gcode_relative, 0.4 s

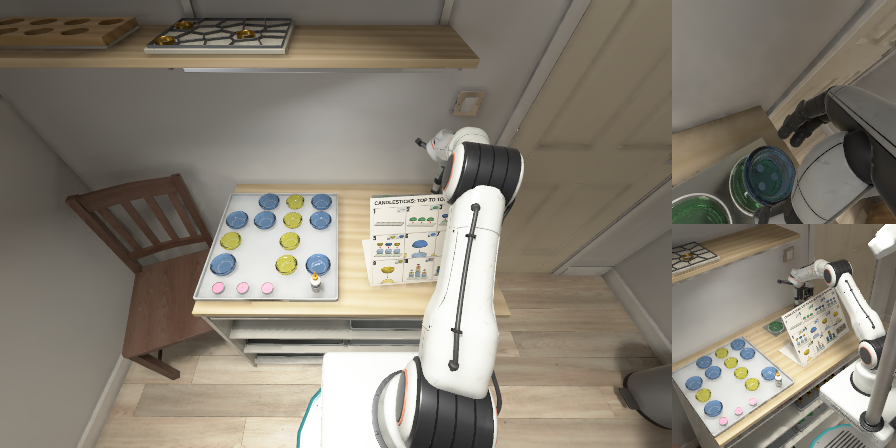R 798 -279 97, 1 -1 -100, 50 -87 2, 96, tips 21 7 176, 34 125 178, 9 125 178, -14 58 93, -31 56 85. Base. Head 0 50. Camera 19 155 828, 64 0 -77, 0 -100 0

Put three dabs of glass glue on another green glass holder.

G91 G1 X-5.4 Y38.3 Z31.4 A0.0 B1.0 C1.5 S96.1
